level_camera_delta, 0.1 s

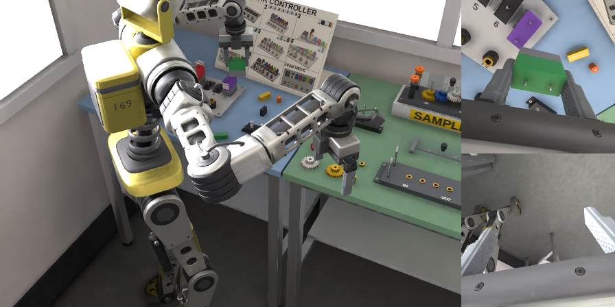R 184 881 918, 0 100 0, 38 0 -92, 110. L -22 1083 1673, 0 100 0, 100 0 1, 55. Base. Camera 1232, -3 67 75, 100 4 0

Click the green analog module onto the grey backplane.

L460497527500454500490 B500500500
